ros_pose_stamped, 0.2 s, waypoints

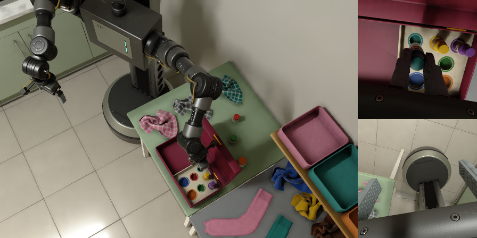R 540 -16 405, 0 0 -100, 0 -100 0, 110. L 389 665 150, -18 12 -98, 55 83 0, 18. Base. Camera 889 772 1753, -36 -18 -91, -51 86 3
right_pose: {position: {x: 0.5400, y: -0.0161, z: 0.4052}, orientation: {x: 1.000, y: 0.000, z: 0.000, w: 0.000}}
right_gripper: {position: 0.1100}
left_pose: {position: {x: 0.3886, y: 0.6647, z: 0.1503}, orientation: {x: -0.288, y: -0.952, z: -0.031, w: 0.102}}
left_gripper: {position: 0.0181}
base: {forward: 0.0000, left: 0.0000, turn_left: 0.000}

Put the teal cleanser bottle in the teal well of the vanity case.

right_pose: {position: {x: 0.5400, y: -0.0167, z: 0.4051}, orientation: {x: 1.000, y: 0.000, z: 0.000, w: 0.000}}
left_pose: {position: {x: 0.3849, y: 0.6689, z: 0.1230}, orientation: {x: -0.288, y: -0.952, z: -0.032, w: 0.101}}
left_gripper: {position: 0.0000}
base: {forward: 0.0000, left: -0.0001, turn_left: 0.000}
